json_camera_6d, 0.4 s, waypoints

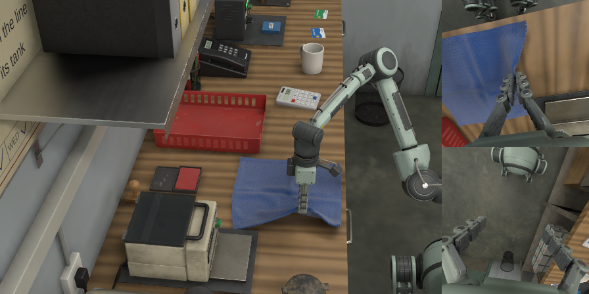R 791 -249 1938, 3 79 61, -99 -6 13, 116. L 223 159 1711, 3 79 61, -11 61 -78, 4. Camera 1256, -3 -79 -61
{"right": {"position": [0.791, -0.249, 1.938], "rotation": [-0.139, 0.611, -0.779, -0.990, -0.065, 0.126], "gripper": 0.116}, "left": {"position": [0.223, 0.159, 1.711], "rotation": [0.994, 0.045, -0.102, -0.108, 0.612, -0.784], "gripper": 0.004}}

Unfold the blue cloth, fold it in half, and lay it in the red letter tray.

{"right": {"position": [0.791, -0.249, 1.939], "rotation": [-0.139, 0.611, -0.780, -0.990, -0.065, 0.126], "gripper": 0.116}, "left": {"position": [0.231, 0.085, 1.739], "rotation": [0.991, 0.061, -0.120, -0.132, 0.615, -0.777], "gripper": 0.006}}
